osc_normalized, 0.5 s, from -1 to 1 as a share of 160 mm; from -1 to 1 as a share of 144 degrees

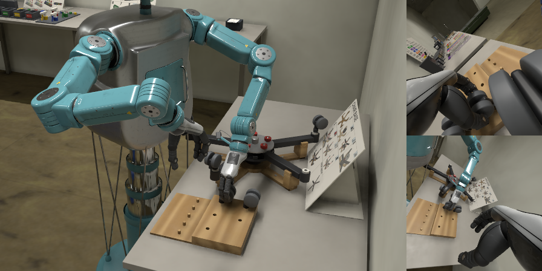R 467 -348 365, 0 0 -100, 26 97 0, 57, tips 15 11 124, 23 83 125, 7 83 125. L 408 -36 77, 0 0 -100, -28 96 0, 44, tips 15 -15 125, 24 -74 126, 7 -74 125. Base. Camera 1053 -1147 941, -50 74 -46, 82 57 2

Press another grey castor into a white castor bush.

[0.000, 0.000, 0.000, 0.000, 0.000, 0.000, -0.19, 0.000, 0.000, 0.000, 0.000, 0.000, 0.000, 0.000, 0.000, 0.000, 0.001, 0.012, 0.137, 0.000, 0.000, 0.000, 0.44, 0.004, -0.092, -0.023, -0.007, 0.060, -0.013, -0.006, 0.050, -0.013, 0.000, 0.000, 0.000]
